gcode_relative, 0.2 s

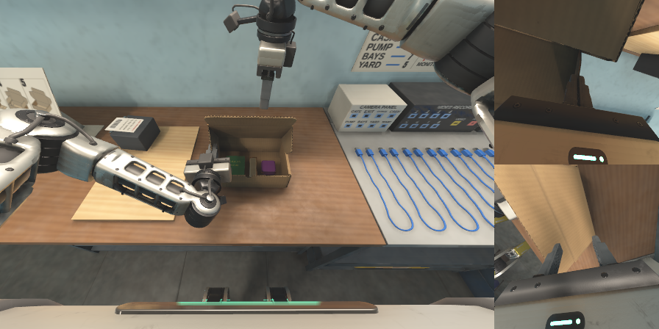R 504 -45 274, 5 5 -100, 99 -13 4, 57. L 465 101 128, 99 4 -16, -5 100 -5, 2. Base. Head 0 52. Camera 115 0 496, 62 0 -79, 0 -100 0

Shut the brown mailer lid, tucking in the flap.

T1 G91 G1 X-1.0 Y36.1 Z-5.4 A-1.0 B1.1 C2.1 S57.1
T2 G91 G1 X0.0 Y0.0 Z0.0 A0.0 B0.0 C0.0 S0.3
